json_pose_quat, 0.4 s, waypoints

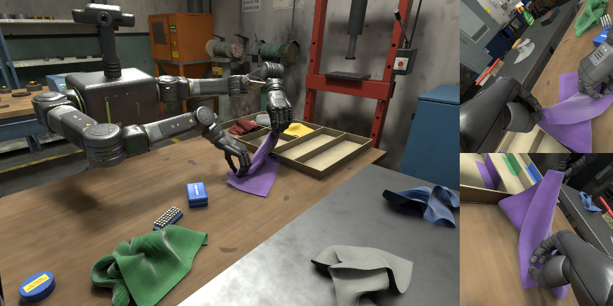R 517 189 818, 5 4 -100, 82 57 7, 7, tips 15 39 123, 21 58 125, 4 65 123, -13 60 122, -28 61 109. L 577 317 948, 12 -9 -99, -76 64 -15, 0, tips 15 -45 122, 17 -60 127, 3 -53 125, -12 -49 122, -28 -51 109. Base. Camera 1093 -429 1272, -64 65 -42, 72 70 -2
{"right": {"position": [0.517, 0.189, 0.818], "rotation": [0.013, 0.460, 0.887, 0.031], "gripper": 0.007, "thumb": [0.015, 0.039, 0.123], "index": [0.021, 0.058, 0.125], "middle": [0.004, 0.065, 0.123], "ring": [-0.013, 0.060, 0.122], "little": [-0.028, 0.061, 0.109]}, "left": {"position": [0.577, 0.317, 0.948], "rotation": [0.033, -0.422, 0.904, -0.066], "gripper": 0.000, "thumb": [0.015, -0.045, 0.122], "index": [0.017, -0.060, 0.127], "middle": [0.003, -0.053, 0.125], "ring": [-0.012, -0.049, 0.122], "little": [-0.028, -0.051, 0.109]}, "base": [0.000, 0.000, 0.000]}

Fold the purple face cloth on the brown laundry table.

{"right": {"position": [0.517, 0.189, 0.813], "rotation": [0.010, 0.461, 0.887, 0.026], "gripper": 0.000, "thumb": [0.018, 0.065, 0.111], "index": [0.020, 0.043, 0.119], "middle": [0.004, 0.060, 0.122], "ring": [-0.012, 0.058, 0.122], "little": [-0.028, 0.060, 0.110]}, "left": {"position": [0.578, 0.317, 0.948], "thumb": [0.019, -0.070, 0.110], "index": [0.019, -0.038, 0.118], "middle": [0.004, -0.046, 0.121]}}
